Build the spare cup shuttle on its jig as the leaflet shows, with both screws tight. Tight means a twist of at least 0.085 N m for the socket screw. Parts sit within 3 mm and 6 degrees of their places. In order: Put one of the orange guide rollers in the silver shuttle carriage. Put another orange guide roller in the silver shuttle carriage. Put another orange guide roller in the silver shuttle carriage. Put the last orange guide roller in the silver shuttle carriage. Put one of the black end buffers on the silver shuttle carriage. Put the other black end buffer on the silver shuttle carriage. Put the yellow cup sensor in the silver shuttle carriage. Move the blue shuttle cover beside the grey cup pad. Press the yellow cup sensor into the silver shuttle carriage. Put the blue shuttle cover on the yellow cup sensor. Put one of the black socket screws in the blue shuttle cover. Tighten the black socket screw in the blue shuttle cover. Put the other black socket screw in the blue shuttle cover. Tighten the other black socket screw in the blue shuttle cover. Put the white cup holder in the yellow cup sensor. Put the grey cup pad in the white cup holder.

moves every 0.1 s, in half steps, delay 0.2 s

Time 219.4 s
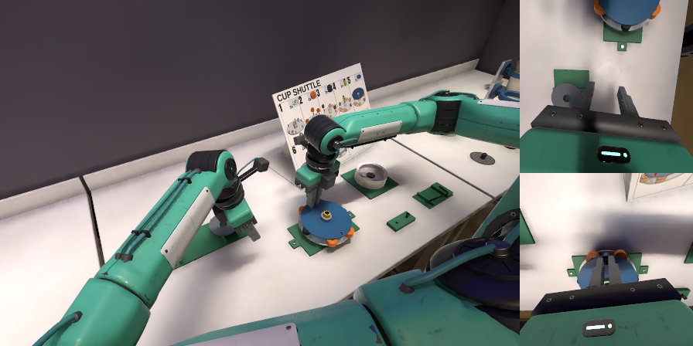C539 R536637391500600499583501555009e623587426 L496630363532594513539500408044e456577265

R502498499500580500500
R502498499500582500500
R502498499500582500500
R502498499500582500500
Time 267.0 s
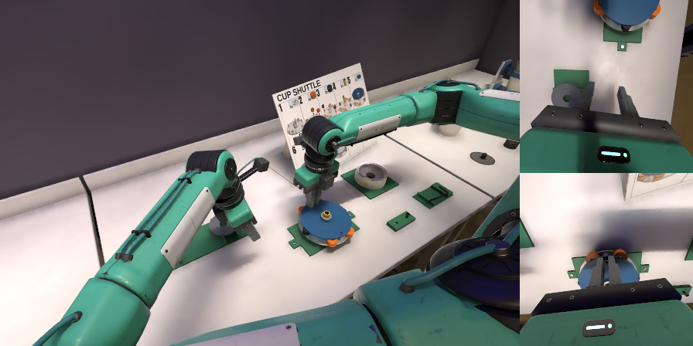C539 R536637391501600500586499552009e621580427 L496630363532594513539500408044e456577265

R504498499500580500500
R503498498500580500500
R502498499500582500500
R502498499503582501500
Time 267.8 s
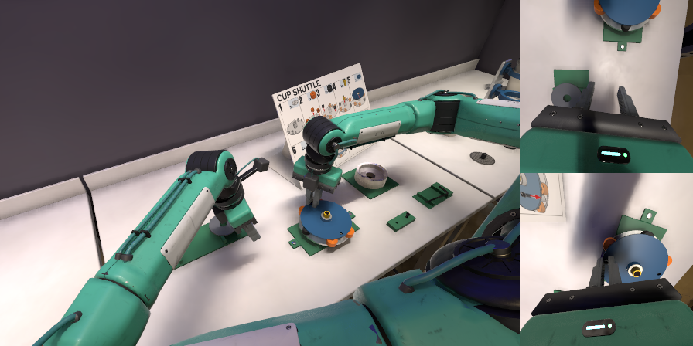C539 R536637391501600501579500439009e622587425 L496630363532594513539500408044e456576265

hold
hold
R502498499500500500508
hold
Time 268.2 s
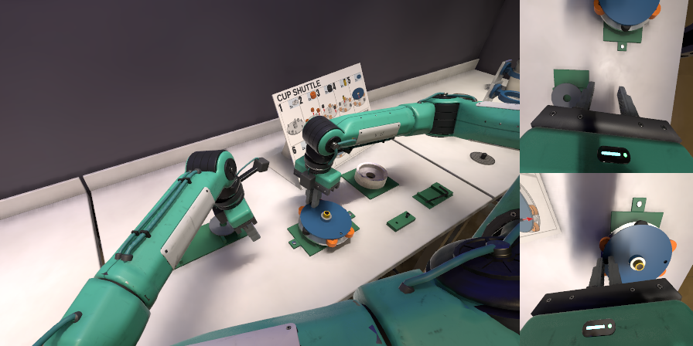C539 R536637391501600500567500426009e622588425 L496630363532594513539500408044e456576265

hold
hold
hold
R504498499500484500500
R504498499500440500500
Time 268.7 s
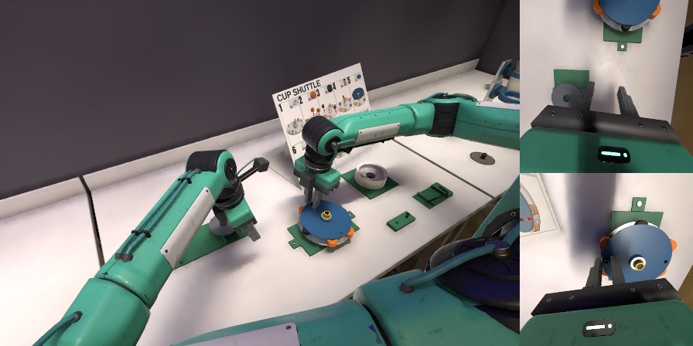C539 R536637391501600500567499426017e622588425 L496630363532594513539500408044e456577265

R504498499498400501500
R502498499498382501500
R502498499497378499500
R503498501499378498500
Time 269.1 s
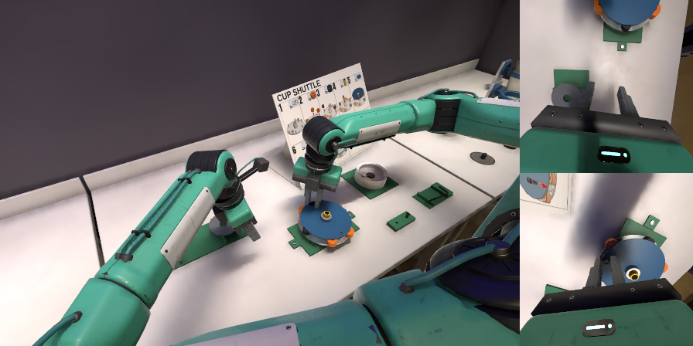C539 R536637391501600500595499468017e622586426 L496630363532594513539500408044e456577265

R502498499498378501500
R503498498498378501500
R504496499498380501500
R504498499499378498500
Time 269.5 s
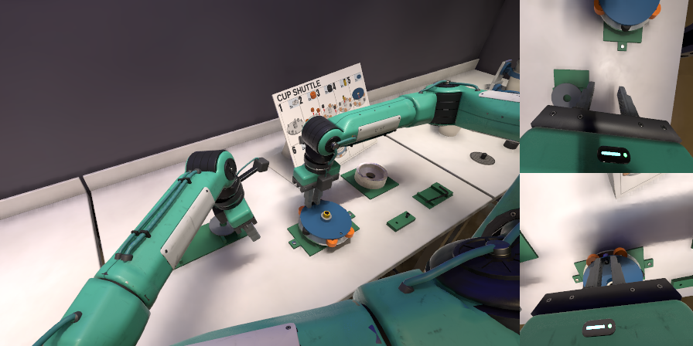C539 R536637391502600500590499544017e621580427 L496630363532594513539500408044e456576265

R503498501499378498500
R502498499497378499500
R502498499497378499500
R502498499498378501500
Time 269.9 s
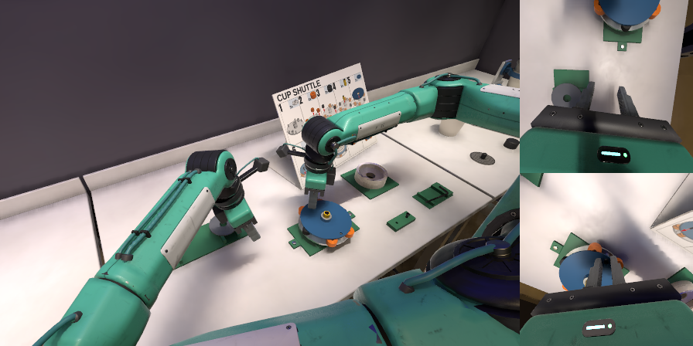C539 R536637391502600500511499599017e621576428 L496630363532594513539500408044e456576265

R502498499498392501500
R503498501498438501500
R503498501500478500500
R504498499
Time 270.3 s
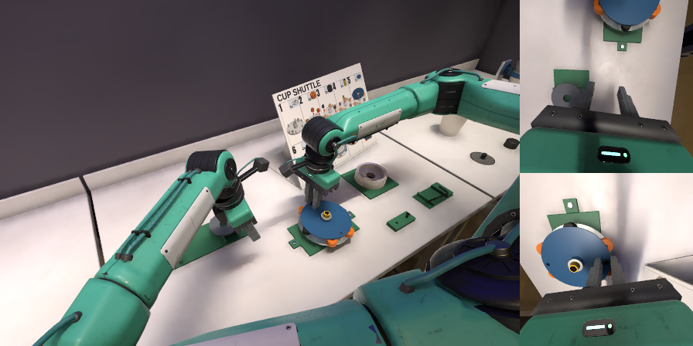C539 R536637391502600501440501580017e620573428 L496630363532594513539500408044e456576265

hold
hold
R502498499500502500496
hold
R502498499500500500496
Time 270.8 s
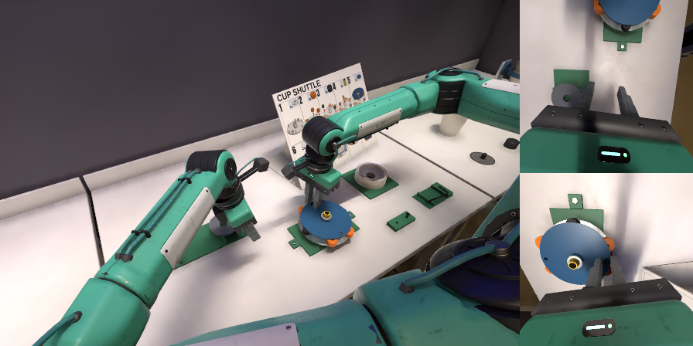C539 R536637391502600501433501574017e620572428 L496630363532594513539500408044e456576265

R503498501500500500497
R504498499500500500497
hold
hold
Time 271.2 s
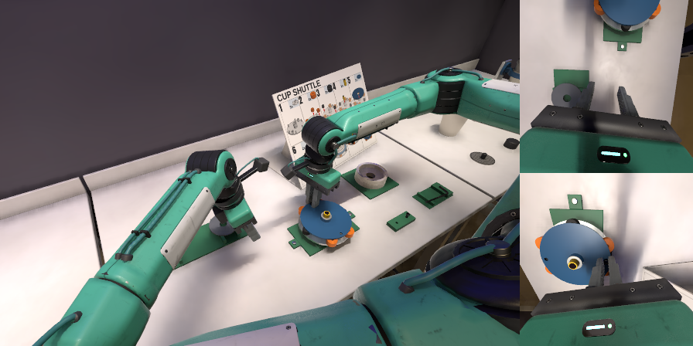C539 R536637391502600501433501574010e620572428 L496630363532594513539500408044e456576265

R502498499500500500497
R502498499500500500506
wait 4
R502498499500510500500
R502498499501540502500
R503498498501568502500
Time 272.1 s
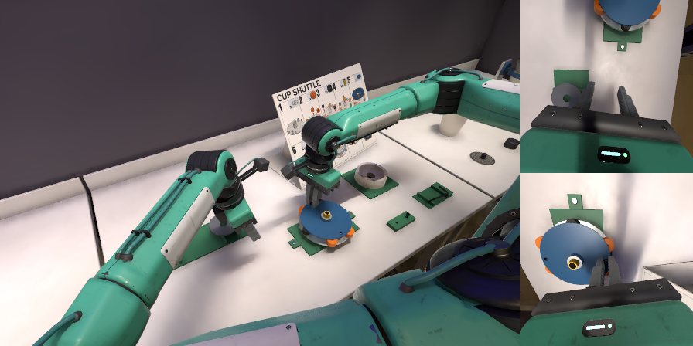C539 R536637391502600501434501575009e620572428 L496630363532594513539500408044e456576265

R504498499501580502500
R504498499500580500500
R503498498500580500500
R502498499501580502500
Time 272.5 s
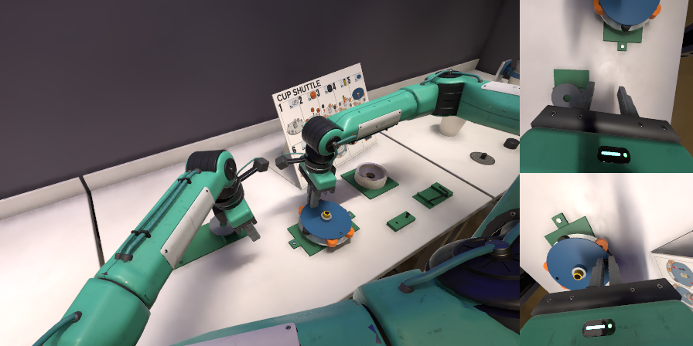C539 R536637391502600500476500597009e621574428 L496630363532594513539500408044e456577265

R502498499503580501500
R502498499503580501500
R503498498503582501500
R504498499501582502500
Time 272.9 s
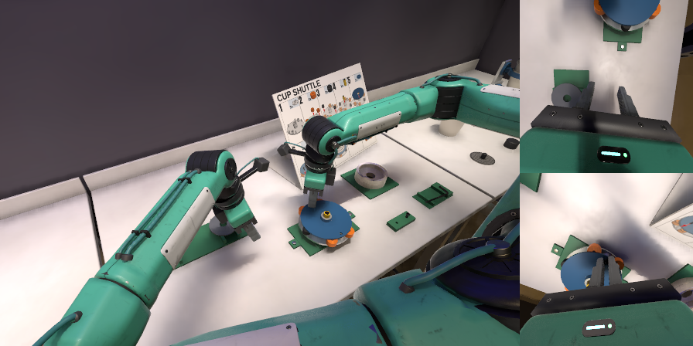C539 R536637391502600500534499594009e621576428 L496630363532594513539500408044e456576265

R503498498500580500500
R502498499500580500500
R502498499500582500500
R502498499503582501500
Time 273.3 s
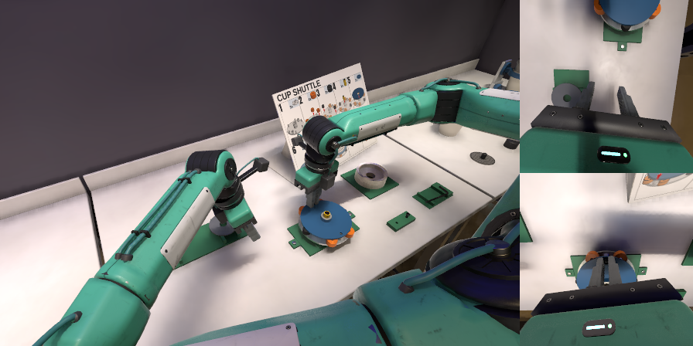C539 R536637391501600500581499558009e622579427 L496630363532594513539500408044e456576265

R503498498503580501500
R503498498501580502500
R504498499500580500500
R504498499500582500500
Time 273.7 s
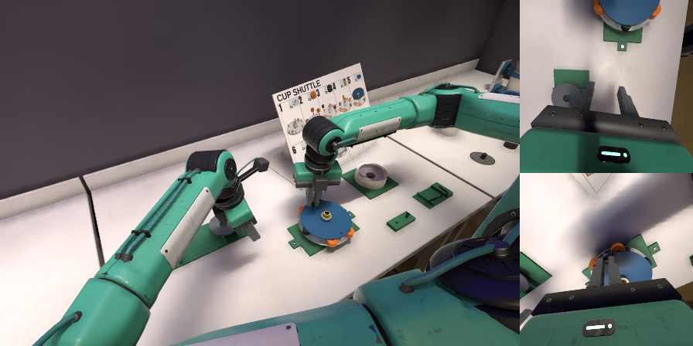C539 R536637391501600500600499502009e622582427 L496630363532594513539500408044e456576265

R502498499500582500500
R502498499502580499500
R502498499503572501500
R502498499501542502500
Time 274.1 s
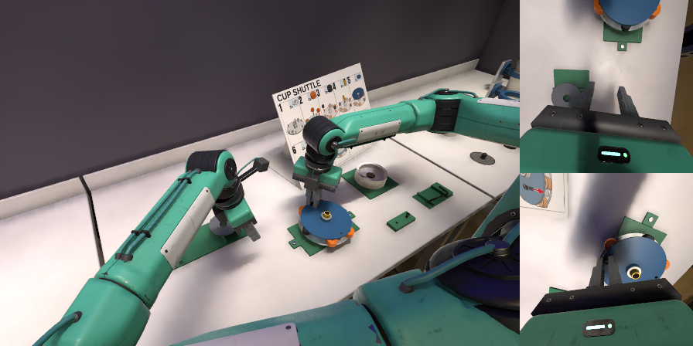C539 R536637391501600500588499452009e622586426 L496630363532594513539500408044e456576265

hold
hold
R502498499500500500515
R502498499500500500508
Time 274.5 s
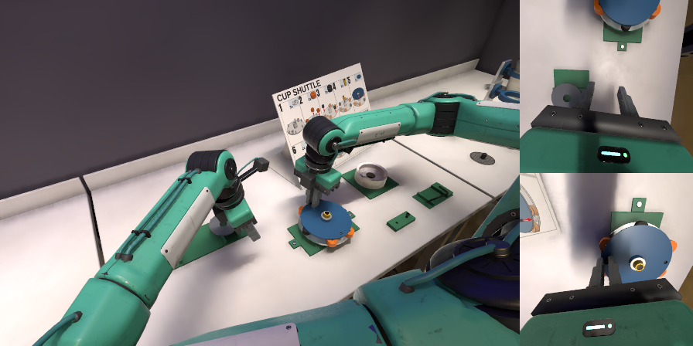C539 R536637391501600500567500426009e622588425 L496630363532594513539500408044e456576265

R503498498500500500496
R504498499500500500497
hold
hold
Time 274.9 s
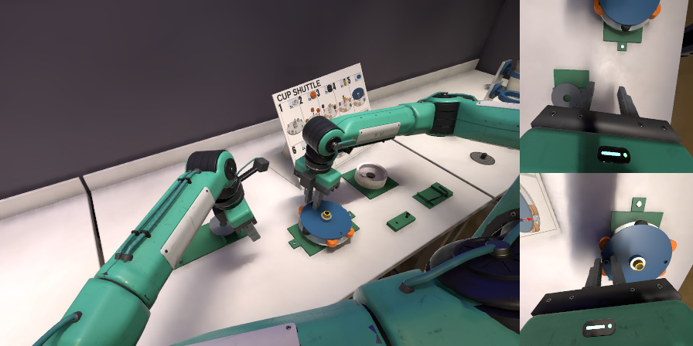C539 R536637391501600500567500426019e622588425 L496630363532594513539500408044e456576265

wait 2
R502498499500484500500
R502498499500440500500
R502498499498400501500
R503498498498382501500
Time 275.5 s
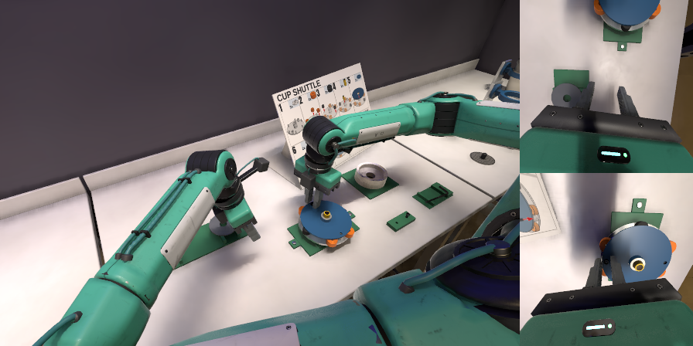C539 R536637391501600500567499426017e622587425 L496630363532594513539500408044e456577265

R504498499497378499500
R503498501497378499500
R502498499498378501500
R502498499498378501500
